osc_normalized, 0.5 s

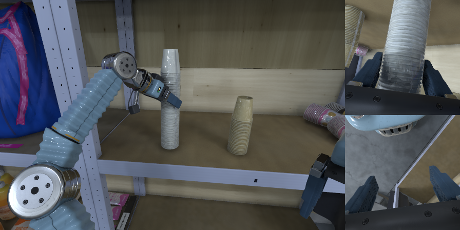R 309 48 145, 0 0 -100, 0 100 0, 94. L 395 550 187, 80 6 -59, -7 100 0, 70. Camera 29 75 367, 58 73 -36, 78 -62 0

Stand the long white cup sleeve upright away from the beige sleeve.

[0.000, 0.000, 0.000, 0.000, 0.000, 0.000, -1.00, -0.001, 0.000, -0.019, 0.000, 0.000, 0.000, -0.37]
